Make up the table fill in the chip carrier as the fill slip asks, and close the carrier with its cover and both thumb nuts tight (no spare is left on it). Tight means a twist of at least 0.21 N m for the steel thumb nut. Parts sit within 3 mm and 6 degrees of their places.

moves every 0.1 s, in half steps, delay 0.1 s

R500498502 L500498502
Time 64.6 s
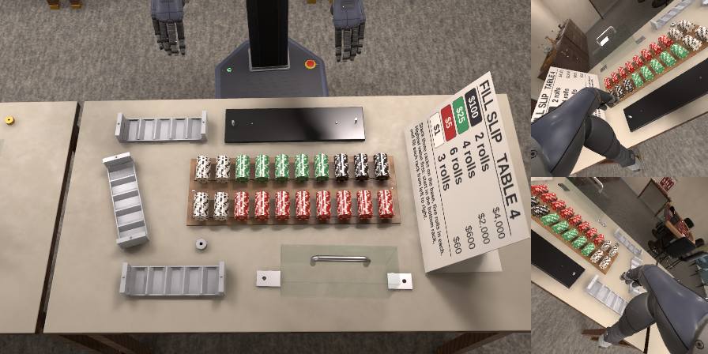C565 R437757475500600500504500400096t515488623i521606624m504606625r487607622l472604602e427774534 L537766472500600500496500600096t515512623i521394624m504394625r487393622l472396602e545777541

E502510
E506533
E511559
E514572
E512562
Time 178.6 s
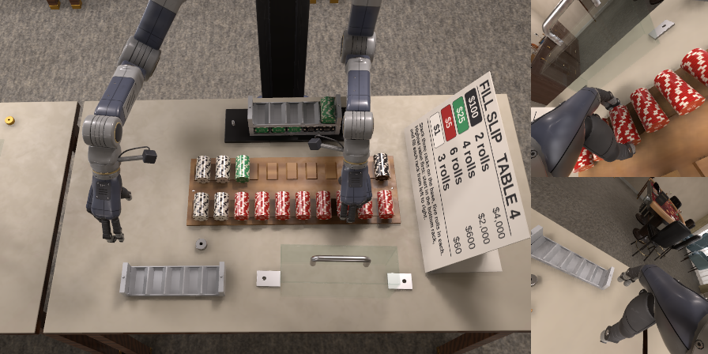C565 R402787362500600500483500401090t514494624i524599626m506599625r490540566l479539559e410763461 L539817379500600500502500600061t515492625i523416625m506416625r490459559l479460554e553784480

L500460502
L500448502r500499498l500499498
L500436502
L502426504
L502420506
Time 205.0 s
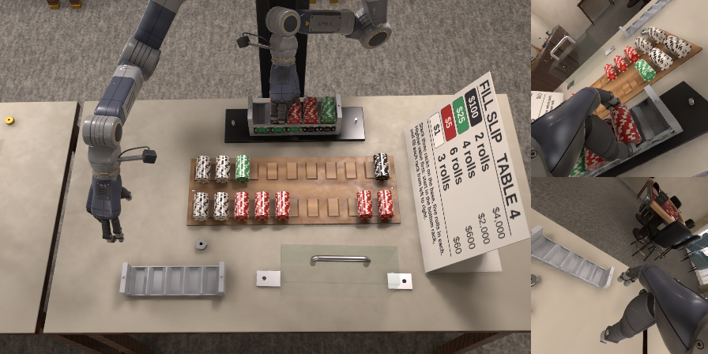C565 R402787362500600500483500401090t514494624i524599626m506599625r490540566l479539559e410764461 L497800444500600500501500600061t516491625i524416625m507415625r490457556l478458551e564784497

L500504502
L502504502
L502502502
L502502502
L502502502
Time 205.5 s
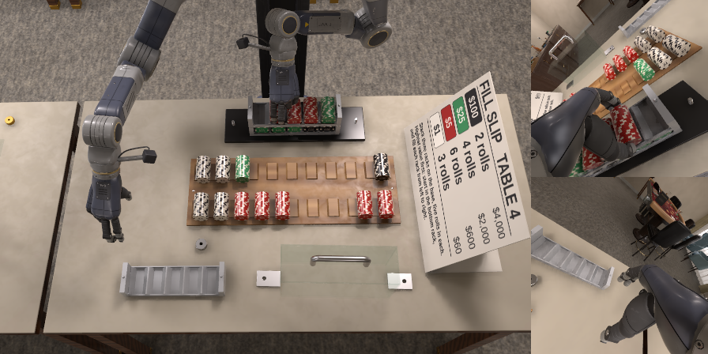C565 R402787362500600500483500401090t514494624i524599626m506599625r490540566l479539559e410764461 L497801444500600500501500600061t516491625i524416625m507415625r490457556l478458551e564784497

L502502502
L502504500
L502504500
L502502502
L502502504
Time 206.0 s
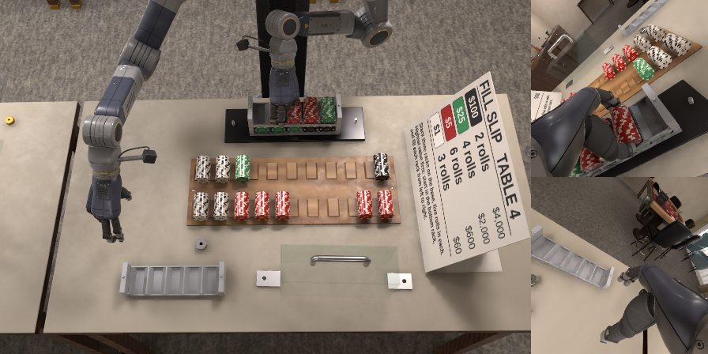C565 R402787362500600500483500401090t514494624i524599626m506599625r490540566l479539559e410764461 L497803444500600500501500600061t516491625i524416625m507415625r490457556l478458551e565784498

L502504502
L502504502t500476497m499511499
L502504502
hold
L502498502
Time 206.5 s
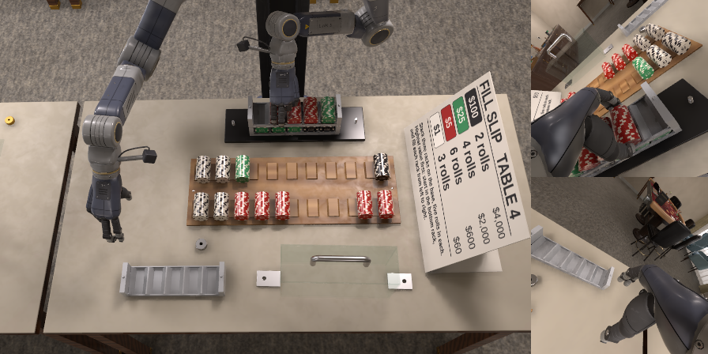C565 R402787362500600500483500401090t514494624i524599626m506599625r490540566l479539559e410763461 L497803444500600500501500600061t515491625i524416625m506415626r490457556l478458551e565783498

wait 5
Lt501487499i499507500m500506499
Lt500499500i500501500m500501500
Lt500501500i500499500m500499500
Lt500502500i500497500m500497500
Lt500503500i500496500m500496500
Lt500507500i500493500m500493500r500501502l500501501
Lt500508500i500492500m500492500r500502504l500501504
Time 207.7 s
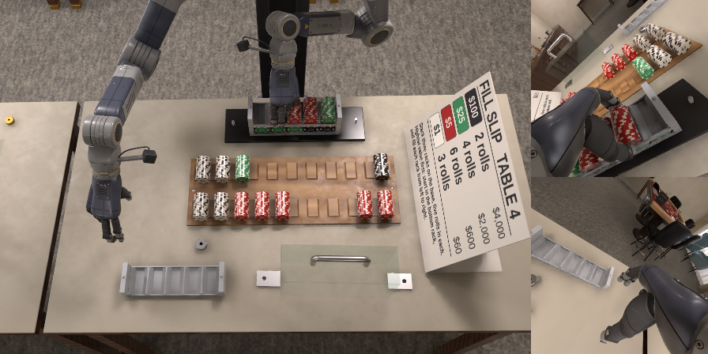C565 R402787362500600500483500401090t514494624i524599626m506599625r490540566l479539559e410763461 L497803444500600500501500600068t515495625i524412625m506412626r490457556l478458551e565784498

Lr500502507l500501503
Ll501501505
Ll500500503
Lr500500502l500500503
Lr500500502l500500502
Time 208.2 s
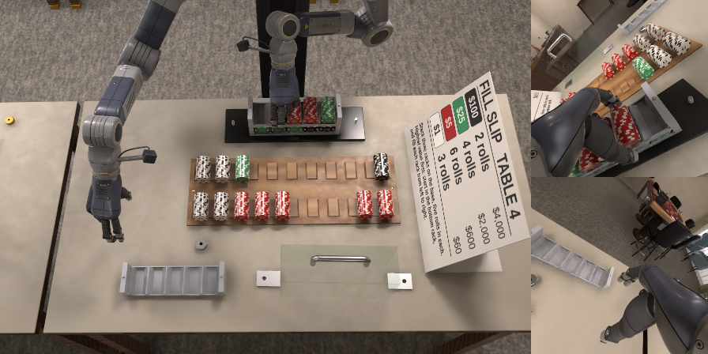C565 R402787362500600500483500401090t514494624i524599626m506599625r490540566l479539559e410764461 L497803444500600500501500600082t515502625i524405625m506405626r490459563l478460557e565784498

Lr500500502
Lr500500502l501501502
hold
L502496502
L502490502
L502478502
L502466502
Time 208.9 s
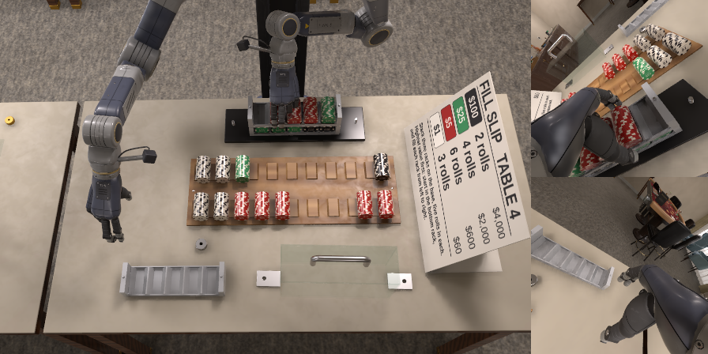C565 R402787362500600500483500401090t514494624i524599626m506599625r490540566l479539559e410763461 L497802444500600500501500600083t515502625i524405625m506405626r490460566l479461559e564784497

L502458498
L502452488
L503458470
L503478446
L504496430
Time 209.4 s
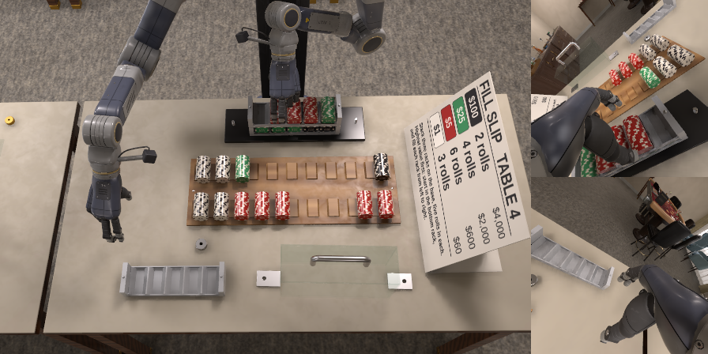C565 R402787362500600500483500401090t514494624i524599626m506599625r490540566l479539559e410763461 L497791439500600499501501600083t515502625i524405625m506405626r490460566l479461559e557785490

L504504424
L504506424
L504508426
L504508426
L504506424
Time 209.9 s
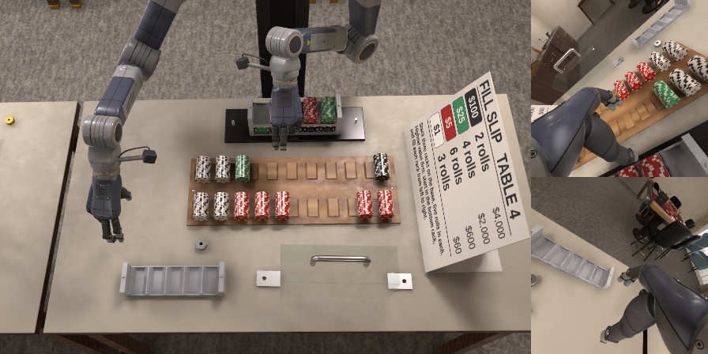C565 R402787362500600500483500401090t514494624i524599626m506599625r490540566l479539559e410764461 L498793418500600500501500600083t515502625i524405625m506405626r490460566l479461559e551784482

L504504424500500502500
L504506424
L502506424
L502506424
L502508426
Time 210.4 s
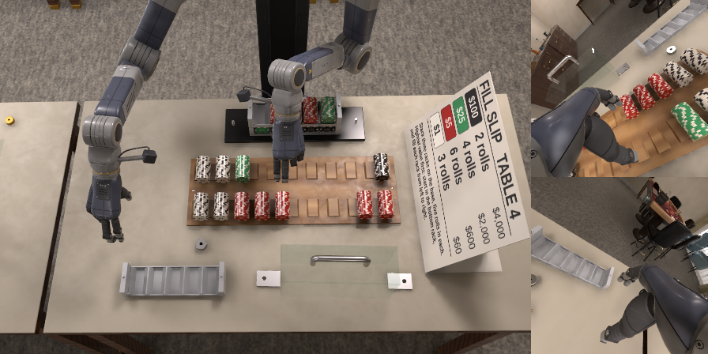C565 R402787362500600500483500401090t514494624i524599626m506599625r490540566l479539559e410764461 L498795396500600501502499600083t515502625i524405625m506405626r490460566l479461559e546781470

L502514428
L503528440
L503552464
L504564486
L504562498
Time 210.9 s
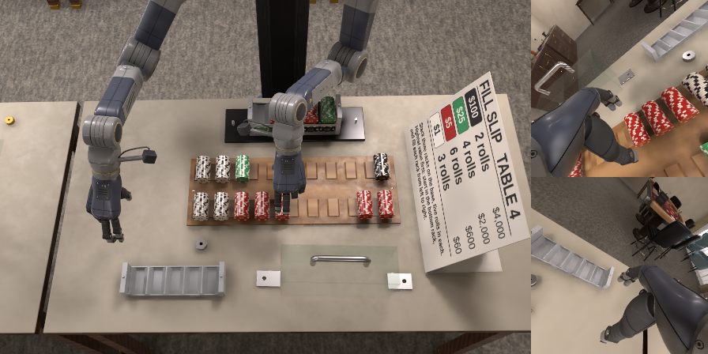C565 R402787362500600500483500401090t514494624i524599626m506599625r490540566l479539559e410764461 L498804380500600501502499600083t515502625i524405625m506405626r490460566l479461559e545779465

L502554502
L500544504
L500532504
L502520502
L502510502
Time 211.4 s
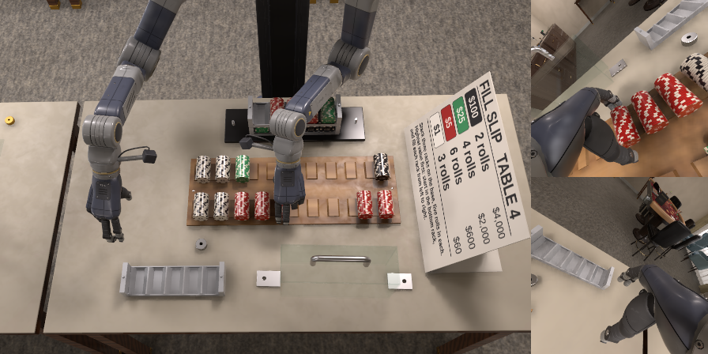C565 R402787362500600500483500401090t514494624i524599626m506599625r490540566l479539559e410764461 L498816380500600501502499600083t515502625i524405625m506405626r490460566l479461559e546780468

hold
hold
hold
Lt500496500i500505500m500504500
hold
Lt500496500i500505500m500504500
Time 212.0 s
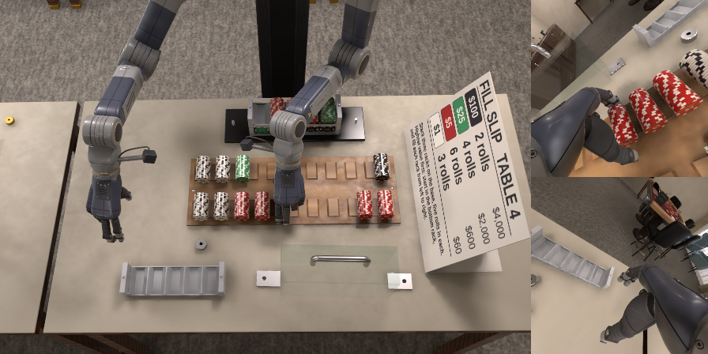C565 R402787362500600500483500401090t514494624i524599626m506599625r490540566l479539559e410764461 L498817380499600500501500600076t516499625i524408625m506407626r490460566l479461559e546781468

Lt499496500i500505500m500505500
Lt499496500i500505500m500505500
Lt500496500i499500500m500505500
Lt500496500m500505500
Lt500496500i500498500m500500499
Lt500496500
